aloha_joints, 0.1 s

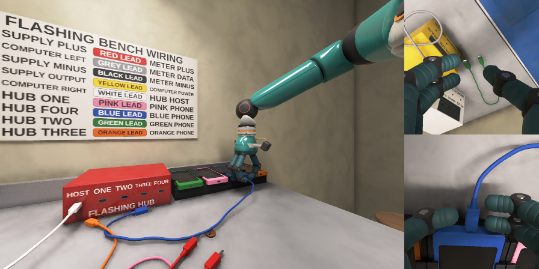R joints 54 116 -51 112 110 -64 -64, 372 -477 36, -2 5 -100, 20 98 5, 24, tips 0 -21 130, 12 20 131, -12 20 130. L joints 102 129 -58 127 -68 91 144, 336 436 235, 19 9 -98, -44 90 0, 24, tips 0 21 146, 12 -20 147, -12 -20 147. Torso joints 406. Base. Head -45 0. Camera 162 -64 187, 71 -71 0, -71 -71 0
[1.785, 2.257, -1.006, 2.224, -1.188, 1.588, 2.516, 0.19, 0.000, 0.021, 0.146, 0.012, -0.020, 0.147, -0.012, -0.020, 0.147, 0.934, 2.030, -0.886, 1.958, 1.918, -1.113, -1.111, 0.19, 0.000, -0.021, 0.130, 0.012, 0.020, 0.131, -0.012, 0.020, 0.130, 0.406, 0.000, 0.000, 0.000, -0.786, 0.000]

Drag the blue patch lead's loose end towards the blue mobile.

[1.785, 2.258, -1.006, 2.224, -1.188, 1.587, 2.515, 0.19, 0.000, 0.021, 0.146, 0.012, -0.019, 0.147, -0.012, -0.020, 0.147, 0.946, 2.047, -0.873, 1.967, 1.935, -1.132, -1.109, 0.20, 0.000, -0.021, 0.130, 0.012, 0.020, 0.131, -0.012, 0.021, 0.131, 0.406, 0.000, 0.000, 0.000, -0.785, 0.000]
